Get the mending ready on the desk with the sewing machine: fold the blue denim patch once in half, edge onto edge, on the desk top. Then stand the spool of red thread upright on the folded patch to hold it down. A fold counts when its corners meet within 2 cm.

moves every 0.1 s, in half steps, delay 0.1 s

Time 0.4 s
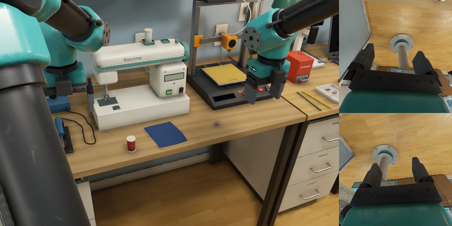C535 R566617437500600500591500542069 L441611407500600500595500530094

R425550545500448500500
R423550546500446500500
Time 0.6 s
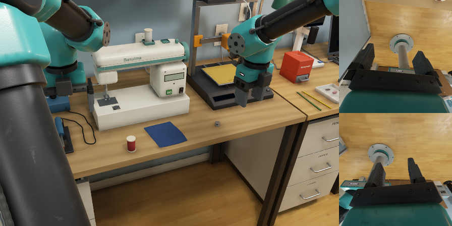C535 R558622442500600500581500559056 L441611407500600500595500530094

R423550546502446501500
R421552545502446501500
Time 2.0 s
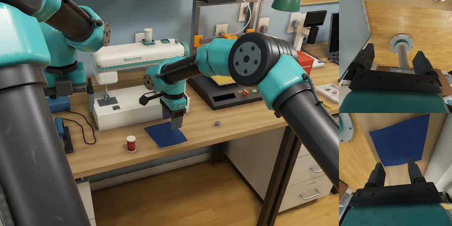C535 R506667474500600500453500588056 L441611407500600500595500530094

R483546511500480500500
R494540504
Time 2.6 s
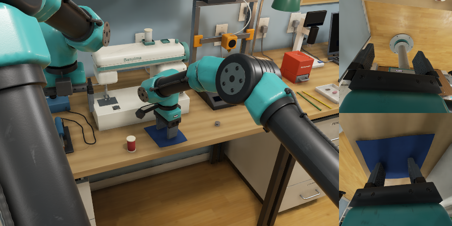C535 R503677475500600500443500582056 L441611407500600500595500530094

hold
R502500501
R506504500
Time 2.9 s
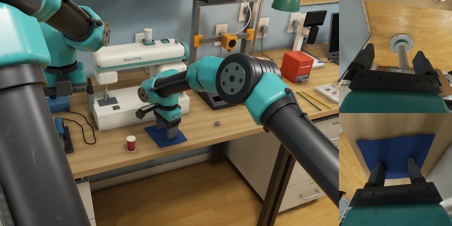C535 R503677475500600500443500582056 L441611407500600500595500530094

R509506499500498500500
R507510498
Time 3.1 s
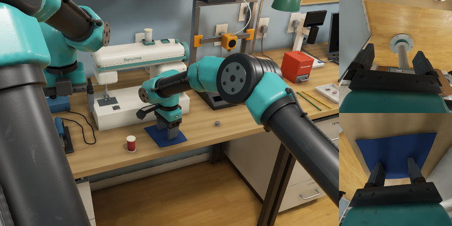C535 R504678475500600500443500582056 L441611407500600500595500530094

R503514499
R501514498
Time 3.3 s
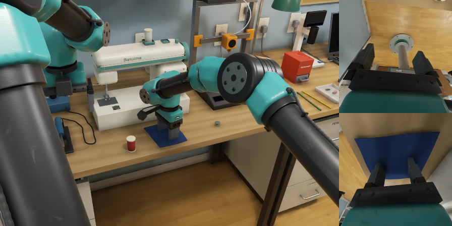C535 R504678475500600500442500581056 L441611407500600500595500530094

R503514499500500500500
hold
R503512499
R501510498
R501510498500500500492
hold
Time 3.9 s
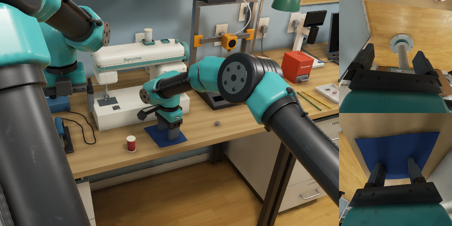C535 R504678475500600500442500581056 L441611407500600500595500530094

hold
hold
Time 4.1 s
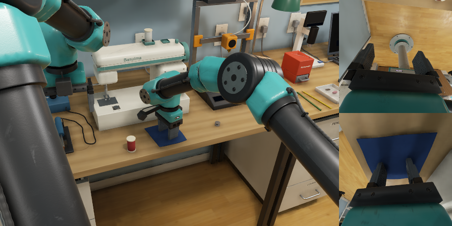C535 R504678475500600500442500581048 L441611407500600500595500530094

R502510501500500500493
hold
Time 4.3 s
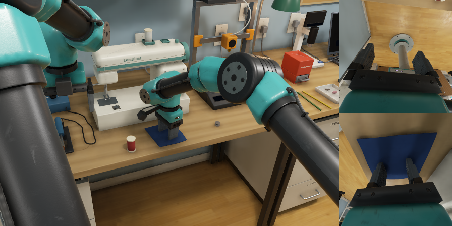C535 R504678475500600500442500581044 L441611407500600500595500530094

R501510498
hold
R501510498500500500492
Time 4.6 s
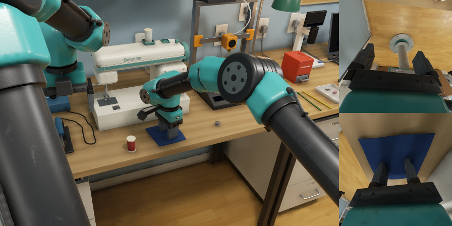C535 R504678475500600500442500581042 L441611407500600500595500530094

hold
hold
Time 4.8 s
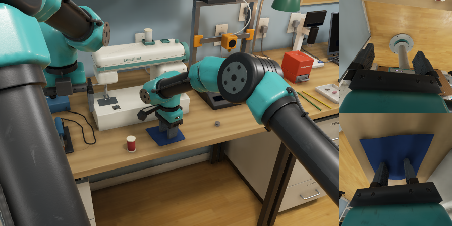C535 R504678475500600500442500581034 L441611407500600500595500530094

R500508500
R500508500500500500493
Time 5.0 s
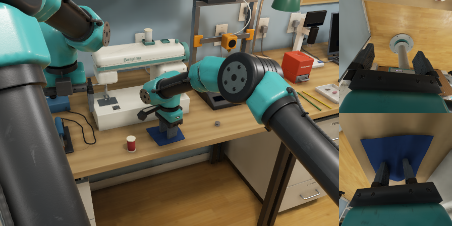C535 R504678475500600500442500581035 L441611407500600500595500530094

R500510500
hold
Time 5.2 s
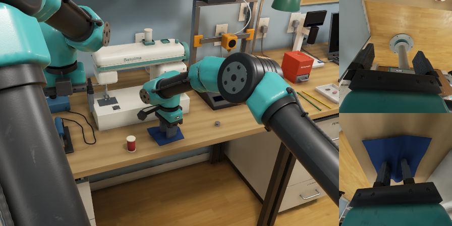C535 R504678475500600500442500581028 L441611407500600500595500530094

hold
R501510498500500500492
hold
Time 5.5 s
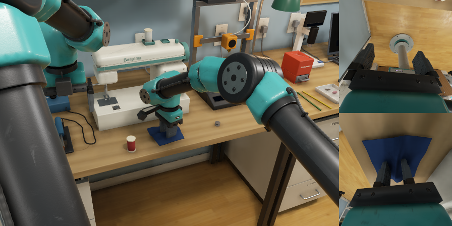C535 R504678475500600500442500581028 L441611407500600500595500530094

hold
hold
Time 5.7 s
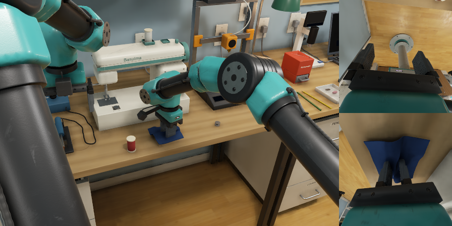C535 R504678475500600500442500581021 L441611407500600500595500530094

R501508498500500500493
hold
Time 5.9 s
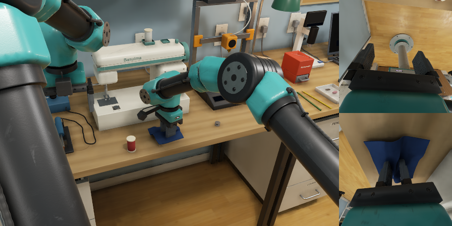C535 R504678475500600500442500581017 L441611407500600500595500530094

R500510500
hold
R500510500500500500493
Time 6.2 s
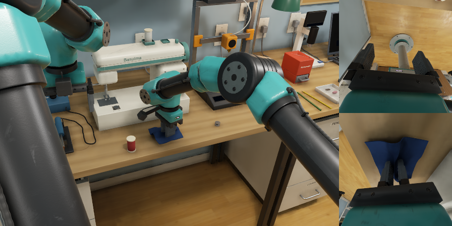C535 R504678475500600500442500581014 L441611407500600500595500530094

R500510500500500500493
hold
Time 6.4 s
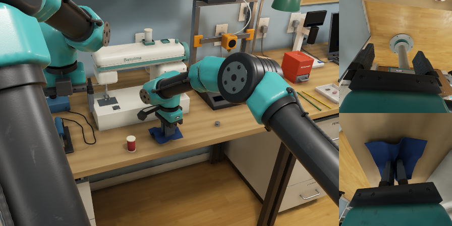C535 R504678475500600500442500581007 L441611407500600500595500530094

R501508498
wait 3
R501510498
hold
hold
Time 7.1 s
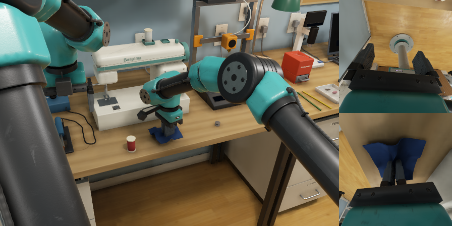C535 R504678475500600500442500581006 L441611407500600500595500530094

R501508498
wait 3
R501510498
hold
hold
R501508498
hold
hold
R500510500
hold
hold
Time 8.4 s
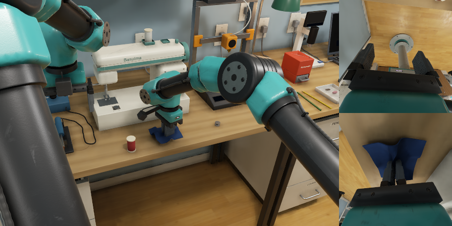C535 R504678475500600500442500581006 L441611407500600500595500530094

R501508498
hold
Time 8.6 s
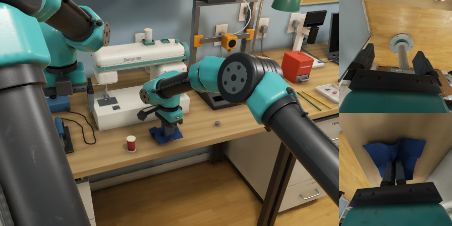C535 R504678475500600500442500581006 L441611407500600500595500530094

hold
hold
R501510498
hold
hold
hold
R501508498
hold
hold
R501510498
hold
hold
hold
hold
R501508498
hold
hold
R501510498
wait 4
R501508498
hold
hold
R501510498
hold
hold
hold
R502488501510502508500
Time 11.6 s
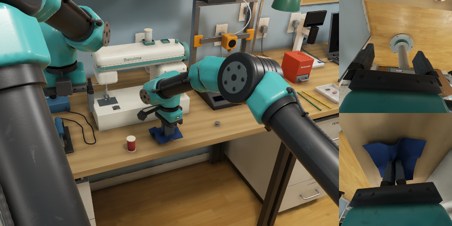C535 R504678475500600500442500581006 L441611407500600500595500530094

R503476503520506514500
R505466504526508516495
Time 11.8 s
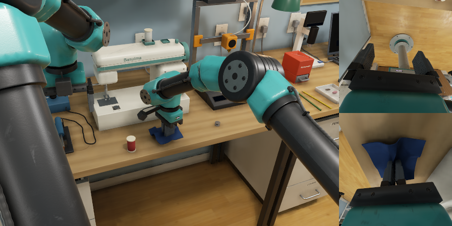C535 R504677475498600503442496582005 L441611407500600500595500530094

R504464506528508517500
R503468508528512517500
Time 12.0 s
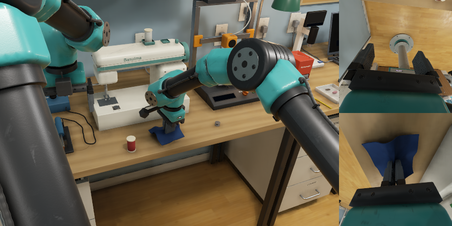C535 R505674476492599513445485582003 L441611407500600500595500530094

R503480508527516514500
R502486505524516511500
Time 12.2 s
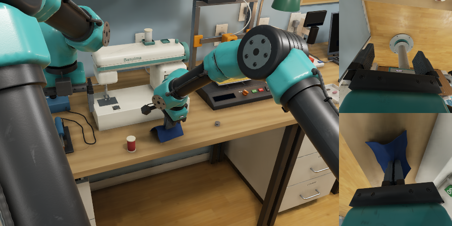C535 R505670477487596524450473582002 L441611407500600500595500530094

R502490505521514508500
R502492505518512509500
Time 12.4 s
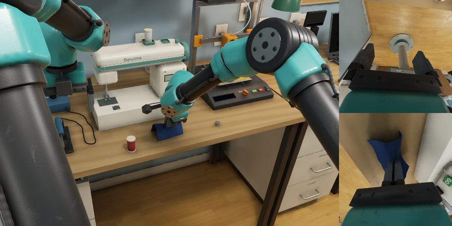C535 R506669477485593534457463582002 L441611407500600500595500530094

R502492505518512509500
R502490505518512509500
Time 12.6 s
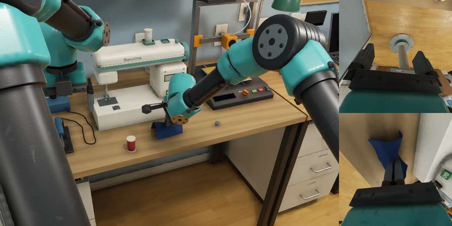C535 R506668478484590541462456581002 L441611407500600500595500530094

R503492508518514509500
R505494508522516510500
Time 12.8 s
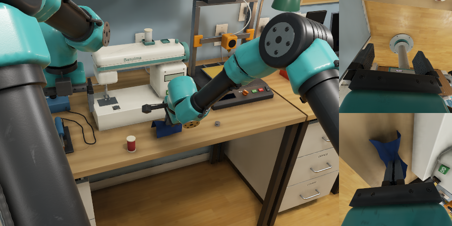C535 R506667478484586548467450580002 L441611407500600500595500530094

R506494507525516512500
R507496505528516511500
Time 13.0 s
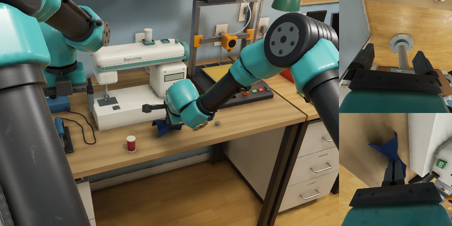C535 R506666479484582555473443577002 L441611407500600500595500530094

R506500502528514511500
R505516493526508510500
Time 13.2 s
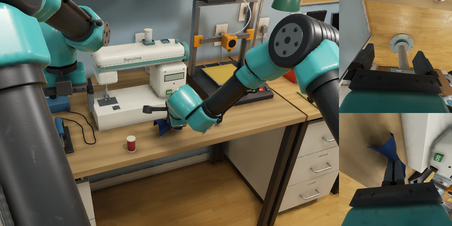C535 R507665479485575564480434572002 L441611407500600500595500530094

R504530484525502507500
R504534478516500504500
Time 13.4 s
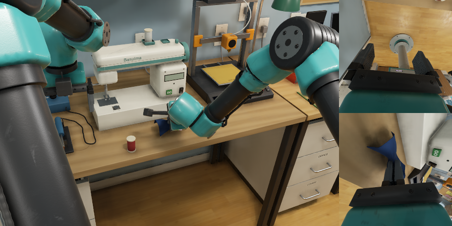C535 R508667479485568572485426566002 L441611407500600500595500530094

R506530479
R503526480
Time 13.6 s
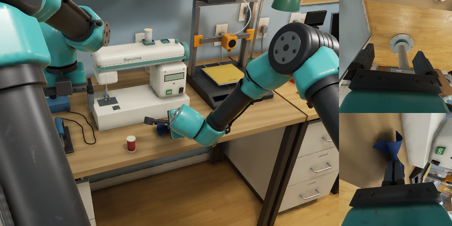C535 R508670476483562576487422561002 L441611407500600500595500530094

R504520482
R504510491
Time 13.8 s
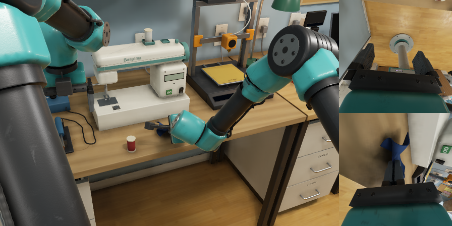C535 R509673474483562576487422561002 L441611407500600500595500530094

R501504496
hold
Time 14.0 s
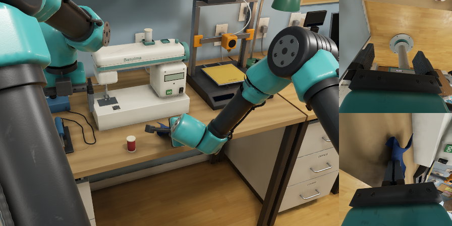C535 R509675473483562576487422561002 L441611407500600500595500530094

hold
hold
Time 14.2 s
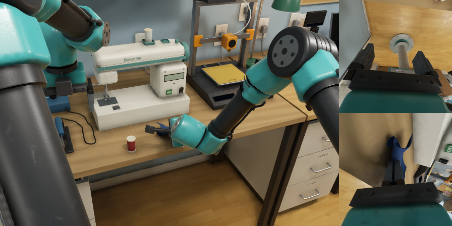C535 R509675472483562576487422561002 L441611407500600500595500530094

R506488496
R511476489
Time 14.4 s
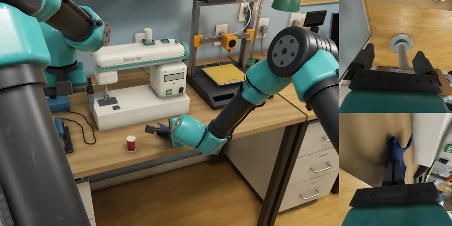C535 R509675472483562576487422561002 L441611407500600500595500530094

R513474488
R511480489
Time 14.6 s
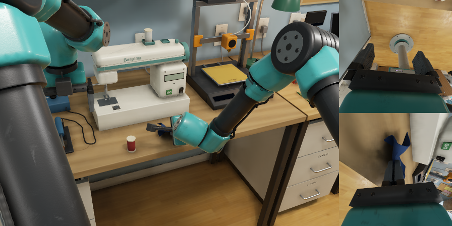C535 R510671471483562576487422561002 L441611407500600500595500530094

R507486494
hold
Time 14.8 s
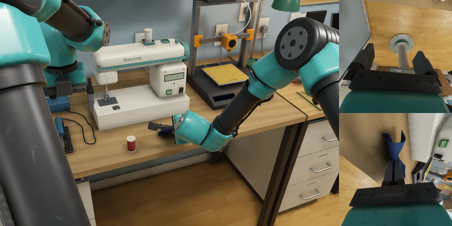C535 R512669470483562576487422561002 L441611407500600500595500530094

hold
hold
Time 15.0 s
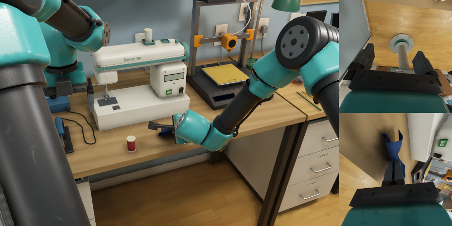C535 R512669470483562576487422561002 L441611407500600500595500530094

hold
hold
R503506493
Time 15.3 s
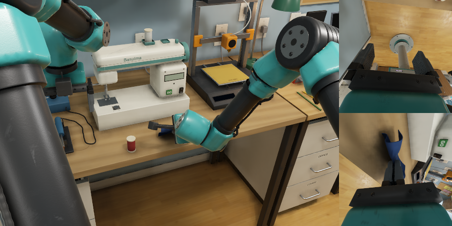C535 R512669470483562576487422561002 L441611407500600500595500530094

R506512485
R506516485
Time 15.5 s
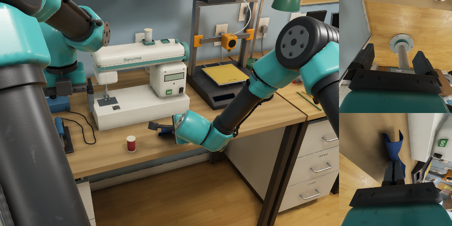C535 R512670469483562576487422561002 L441611407500600500595500530094

R504518491
R502518494
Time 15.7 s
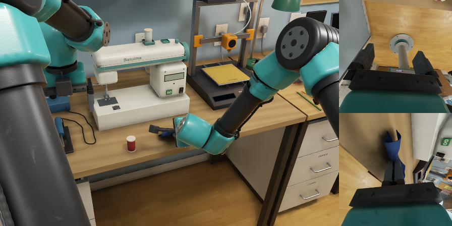C535 R512671467483562576487422561002 L441611407500600500595500530094

R501516496
hold
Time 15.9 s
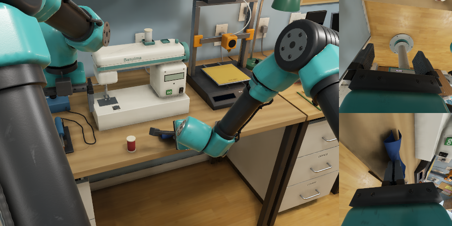C535 R513673467483562576487422561002 L441611407500600500595500530094

hold
R500500500
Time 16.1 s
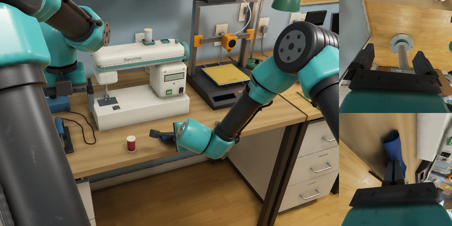C535 R513674466483562576487422561002 L441611407500600500595500530094

hold
R500500500500500500513
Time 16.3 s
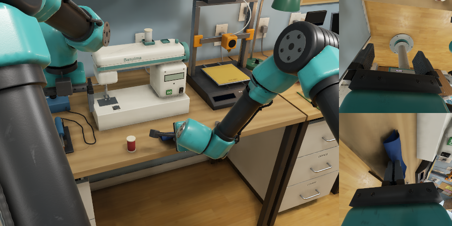C535 R513674466483562576487422561002 L441611407500600500595500530094

hold
hold
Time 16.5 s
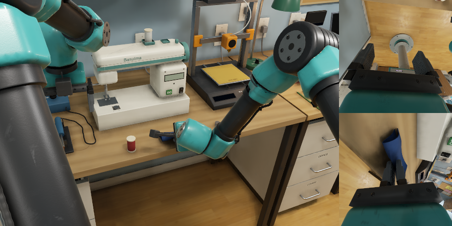C535 R513674466483562576487422561012 L441611407500600500595500530094

hold
hold
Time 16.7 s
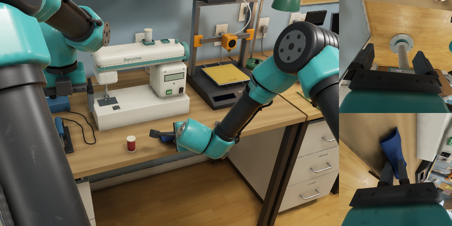C535 R513674466483562576487422561015 L441611407500600500595500530094

R502500494492500499500
R504500489484500496500
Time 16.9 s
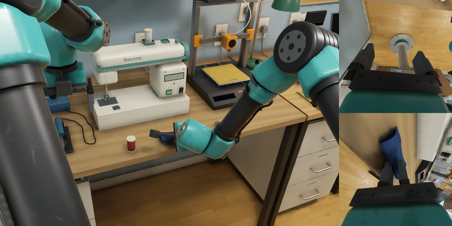C535 R513675466483563576486422562015 L441611407500600500595500530094

R504498482477500493500
R504498478471500493500 L503504503
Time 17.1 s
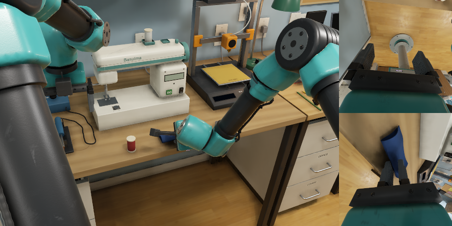C535 R513674465485569571485427567015 L441611407500600500595500530094

R504492478469500492500 L518522513
R505488481469500492500 L532540527
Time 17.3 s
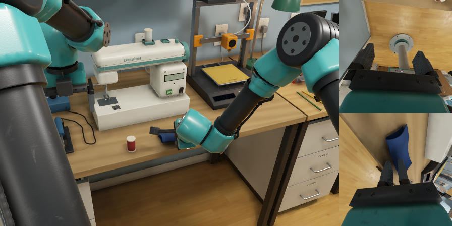C535 R514674462487577563483436575015 L442612408500600500595500530094

R503480486471500493500 L539548532
R502470490474500495500 L541548533
